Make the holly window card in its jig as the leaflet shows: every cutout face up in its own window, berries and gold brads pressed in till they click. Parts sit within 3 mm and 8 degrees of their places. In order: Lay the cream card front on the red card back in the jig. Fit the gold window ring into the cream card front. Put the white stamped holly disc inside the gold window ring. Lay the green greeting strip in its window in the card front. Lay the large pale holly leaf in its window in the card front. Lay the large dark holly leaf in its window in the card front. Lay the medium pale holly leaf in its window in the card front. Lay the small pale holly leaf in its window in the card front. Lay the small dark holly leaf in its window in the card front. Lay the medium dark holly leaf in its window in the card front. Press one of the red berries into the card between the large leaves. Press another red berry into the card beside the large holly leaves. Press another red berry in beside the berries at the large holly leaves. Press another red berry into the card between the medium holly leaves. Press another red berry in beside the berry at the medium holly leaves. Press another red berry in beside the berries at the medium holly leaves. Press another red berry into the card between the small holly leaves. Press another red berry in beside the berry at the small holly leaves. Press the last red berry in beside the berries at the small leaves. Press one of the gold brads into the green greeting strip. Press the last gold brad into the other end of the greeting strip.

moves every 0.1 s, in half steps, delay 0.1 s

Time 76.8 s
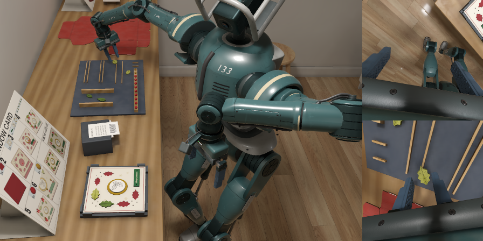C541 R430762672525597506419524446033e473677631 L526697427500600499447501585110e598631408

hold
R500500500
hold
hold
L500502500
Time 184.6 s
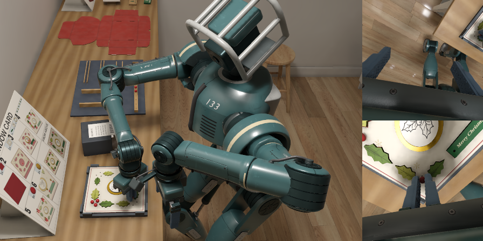C541 R473764455500600499559501580010e451693526 L501710406500600499467501594110e567643371

hold
hold
R499502497
R501504496
R502506497
R500508500
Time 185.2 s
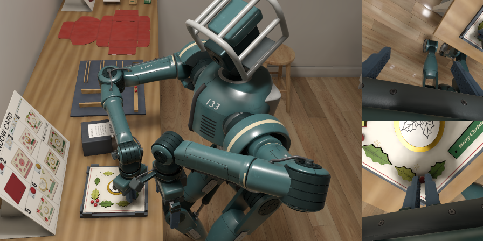C541 R473765455500600499559501580010e451694526 L501710406500600499467501594110e567643371

R500512500
R500512500
hold
R500504500
hold
hold
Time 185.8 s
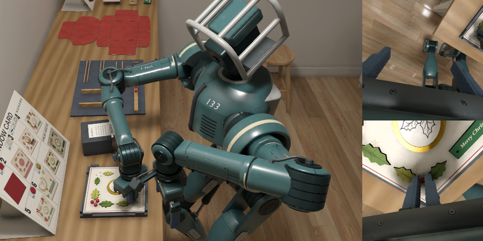C541 R473766454500600499559501580010e451694525 L501710406500600499467501594110e567643371

R500500500
hold
hold
hold
R500500500500500500514
R500500500500500500513
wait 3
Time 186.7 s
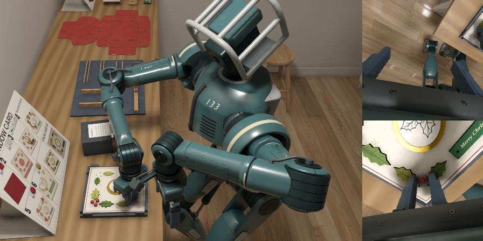C541 R473766454500600499560501580023e451694525 L501710406500600499467501594110e567643371

R500494500
R499486502
R495462514500502500500
R489436526500506500500
R480426554500510500500
R471434582500512500500
